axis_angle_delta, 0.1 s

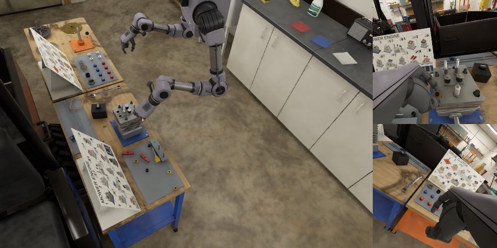R 380 -268 158, -1 0 -100, 98 18 -1, 19, tips 15 22 124, 23 71 125, 5 43 74, -11 40 66, -27 37 60. L 415 308 171, 14 -40 -91, -86 -51 9, 4, tips 15 -34 124, 22 -60 125, 5 -45 63, -12 -43 56, -28 -40 51. Base. Camera 526 1228 1256, -25 -57 -78, -95 29 9

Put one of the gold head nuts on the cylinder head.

right position: 0.0 -0.1 0.0; rotation: -0.99 0.05 -0.12 0.1; thumb: 0.0 0.0 -0.1; index: -0.1 0.0 0.0; middle: 0.0 0.0 -0.1; ring: 0.0 0.0 -0.1; little: 0.0 0.0 0.0
left position: 0.0 0.0 -0.1; rotation: -0.05 0.03 -1.00 9.0; gripper: 0.0; thumb: 0.2 -1.2 -0.3; index: -0.1 1.1 -0.4; middle: 0.0 0.0 0.1; ring: 0.0 0.0 0.0; little: 0.0 0.0 0.0
base: 0.0 0.0 0.0
